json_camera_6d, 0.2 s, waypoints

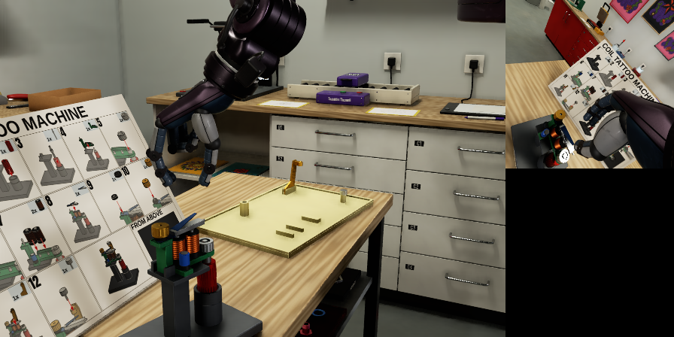R -79 9 664, 1 96 27, -99 -4 17, 30, tips 13 18 104, 19 60 105, 5 61 105, -8 34 56, -18 33 50. Base. Camera 402, 0 -96 -27
{"arm": {"position": [-0.079, 0.009, 0.664], "rotation": [-0.171, 0.269, -0.948, -0.985, -0.040, 0.166], "gripper": 0.030, "thumb": [0.013, 0.018, 0.104], "index": [0.019, 0.060, 0.105], "middle": [0.005, 0.061, 0.105], "ring": [-0.008, 0.034, 0.056], "little": [-0.018, 0.033, 0.050]}, "base": [0.000, 0.000, 0.000]}

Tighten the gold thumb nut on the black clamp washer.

{"arm": {"position": [-0.083, -0.005, 0.656], "rotation": [0.138, 0.270, -0.953, -0.990, 0.043, -0.131], "gripper": 0.030, "thumb": [0.013, 0.018, 0.104], "index": [0.019, 0.060, 0.105], "middle": [0.005, 0.060, 0.105], "ring": [-0.008, 0.034, 0.056], "little": [-0.018, 0.033, 0.049]}, "base": [0.000, 0.000, 0.000]}
